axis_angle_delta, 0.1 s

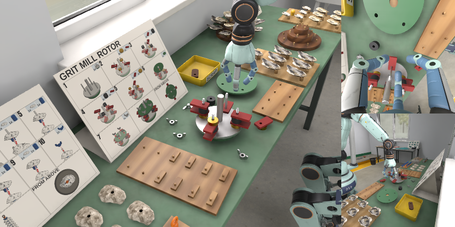R 431 102 853, 0 0 -100, -95 32 0, 44, tips 0 -31 147, 25 15 146, -25 15 146. Base. Camera 200 930 1441, 39 -66 -65, -88 -47 -6

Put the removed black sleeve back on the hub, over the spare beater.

position: 1.7 0.0 3.5; rotation: -0.01 0.03 -1.00 7.0; gripper: 4.5; thumb: 0.0 0.0 0.0; index: 0.1 0.0 0.1; middle: 0.0 0.0 0.0
base: 0.0 0.0 0.0
